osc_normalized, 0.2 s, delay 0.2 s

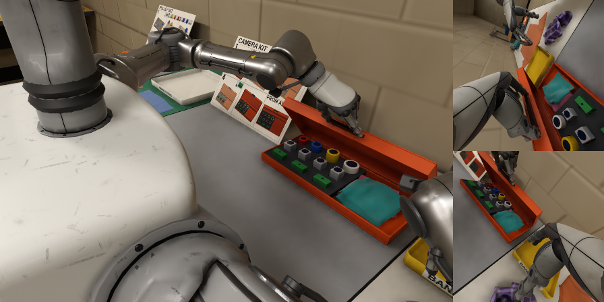R 514 -202 166, 0 0 -100, 92 40 0, 104, tips 9 -10 133, 26 111 135, 7 113 136, -11 43 71. L 649 104 199, 54 2 -84, -9 99 -4, 52, tips 11 -6 134, 17 -99 138, 7 -49 68, -11 -46 60. Base. Camera 29 -309 585, 45 69 -56, 84 -55 0

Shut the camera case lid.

[0.000, 0.000, 0.000, 0.000, 0.000, 0.000, -1.00, 0.000, 0.000, 0.000, 0.000, 0.000, 0.000, 0.000, 0.000, 0.000, 0.000, 0.000, 0.000, -0.079, -0.009, -0.068, -0.006, -0.036, -0.008, 0.28, 0.000, 0.000, 0.000, 0.000, 0.000, 0.000, 0.000, 0.000, 0.000, 0.000, 0.000, 0.000, 0.000, 0.000, 0.000]
